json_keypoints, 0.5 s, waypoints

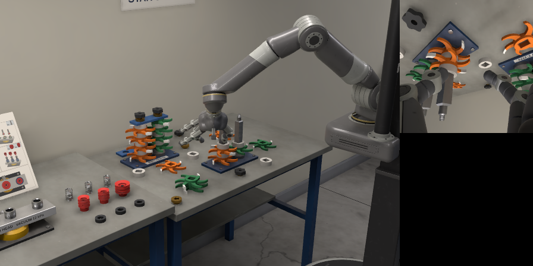R 548 361 152, 37 -39 -84, 76 65 3, 61, tips 0 -43 175, 30 121 161, 0 41 178, -30 124 158. Base. Camera -705 1824 903, 63 -70 -35, -74 -67 1
{"arm": {"points": [503.2, 408.6, 253.3, 516.9, 335.1, 151.1, 578.3, 387.8, 153.5], "thumb": [0.0, -43.5, 175.5], "index": [30.3, 120.7, 160.6], "middle": [0.0, 40.8, 177.8], "ring": [-30.3, 123.6, 158.0]}, "base": [0.0, 0.0, 0.000]}

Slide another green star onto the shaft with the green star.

{"arm": {"points": [463.7, 534.0, 214.1, 498.7, 467.9, 111.7, 542.3, 537.0, 114.6], "thumb": [0.0, -44.1, 175.5], "index": [30.3, 125.7, 156.6], "middle": [0.0, 41.2, 177.8], "ring": [-30.3, 125.0, 156.6]}, "base": [-0.2, 0.0, 0.000]}
